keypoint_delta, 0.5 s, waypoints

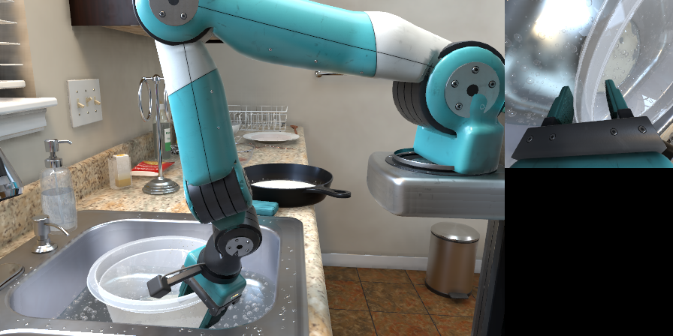R -90 394 601, -35 89 30, -67 -46 58, 51. Camera 501, 0 24 97, 100 0 0

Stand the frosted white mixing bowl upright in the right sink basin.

R506473494500500499500500499
